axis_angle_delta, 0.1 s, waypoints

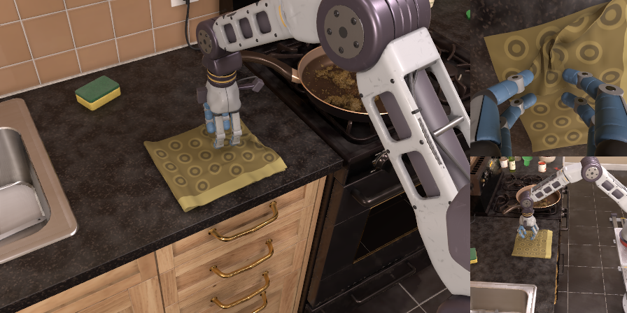R 927 67 39, 0 0 -100, -98 22 0, 37, tips 18 -27 146, 18 26 146, -18 26 146, -18 -26 146. Base. Camera 196 469 772, 62 -37 -69, -50 -87 2

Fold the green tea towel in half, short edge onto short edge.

position: 0.0 0.0 -0.6; rotation: 0.20 -0.06 -0.98 0.1; gripper: 3.5; thumb: 0.0 0.0 0.1; index: 0.0 0.1 0.1; middle: 0.0 0.1 0.1; ring: 0.0 -0.1 0.1
base: 0.0 -0.1 0.0
